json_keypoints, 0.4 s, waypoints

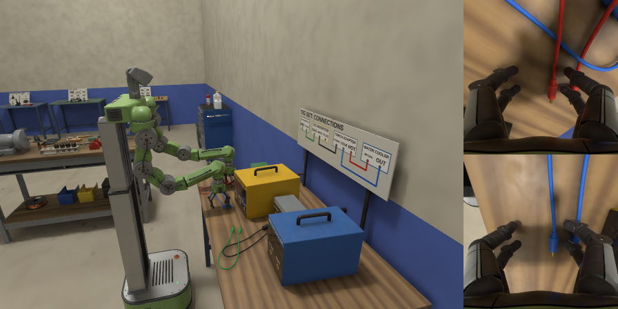R 460 -146 22, 0 0 -100, 100 6 0, 73, tips 18 -44 146, 18 45 147, -18 45 147, -18 -44 146. L 580 109 21, 0 0 -100, -52 85 0, 72, tips 18 44 146, 18 -44 146, -18 -44 146, -18 44 146. Base. Camera 244 -1541 877, 20 92 -35, 97 -22 -2
{"right": {"points": [460.2, -145.8, 141.7, 413.6, -148.3, 21.7, 506.5, -142.7, 21.6], "thumb": [18.4, -44.5, 146.3], "index": [18.4, 44.6, 146.6], "middle": [-18.4, 44.6, 146.6], "ring": [-18.4, -43.6, 146.1]}, "left": {"points": [580.5, 109.2, 141.4, 555.9, 148.6, 21.5, 603.9, 69.9, 21.2], "thumb": [18.4, 44.2, 146.0], "index": [18.4, -44.0, 146.0], "middle": [-18.4, -43.9, 146.2], "ring": [-18.4, 44.0, 146.0]}, "base": [0.0, 0.0, 0.000]}

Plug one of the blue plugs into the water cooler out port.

{"right": {"points": [460.0, -148.8, 127.8, 421.9, -150.8, 7.6, 498.7, -146.1, 7.9], "thumb": [18.4, -36.0, 136.0], "index": [18.4, 36.1, 135.6], "middle": [-18.4, 36.1, 135.6], "ring": [-18.4, -35.1, 134.4]}, "left": {"points": [582.4, 111.2, 127.3, 562.6, 143.4, 7.4, 601.8, 79.1, 7.3], "thumb": [18.4, 35.8, 135.1], "index": [18.4, -34.5, 134.2], "middle": [-18.4, -35.5, 134.5], "ring": [-18.4, 34.4, 134.2]}, "base": [0.0, 0.1, 0.000]}
